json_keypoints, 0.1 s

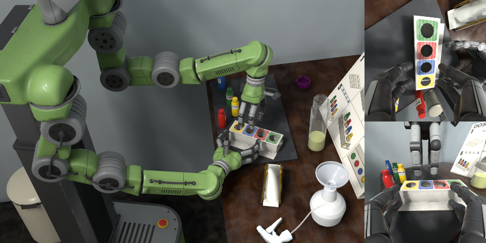R 502 130 58, 31 93 -17, 95 -32 0, 100, tips 18 -58 146, 18 58 146, -18 58 147, -18 -58 147. L 529 202 90, -8 -23 -97, -31 -92 24, 50, tips 18 33 147, 18 -33 147, -18 -33 147, -18 33 147. Base. Camera 675 -1068 1358, -21 68 -70, 98 19 -11
{"right": {"points": [464.8, 17.6, 79.0, 445.3, 148.6, 57.9, 558.9, 110.8, 58.3], "thumb": [18.4, -57.6, 146.2], "index": [18.4, 58.1, 146.4], "middle": [-18.4, 58.0, 146.6], "ring": [-18.4, -57.8, 146.6]}, "left": {"points": [538.1, 228.7, 206.3, 517.9, 169.4, 98.1, 539.3, 233.8, 81.4], "thumb": [18.4, 33.1, 146.7], "index": [18.4, -32.8, 146.9], "middle": [-18.4, -33.2, 146.9], "ring": [-18.4, 33.1, 146.9]}, "base": [0.0, 0.0, 0.000]}

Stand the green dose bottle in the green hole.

{"right": {"points": [464.4, 17.4, 78.8, 444.9, 148.4, 57.7, 558.7, 110.6, 58.1], "index": [18.4, 57.9, 146.3], "middle": [-18.4, 58.4, 146.5], "ring": [-18.4, -58.2, 146.6]}, "left": {"points": [536.4, 228.4, 206.5, 516.2, 169.1, 98.4, 537.6, 233.6, 81.6], "thumb": [18.4, 32.8, 146.7], "index": [18.4, -32.4, 146.7], "middle": [-18.4, -33.3, 146.9], "ring": [-18.4, 33.2, 146.9]}}
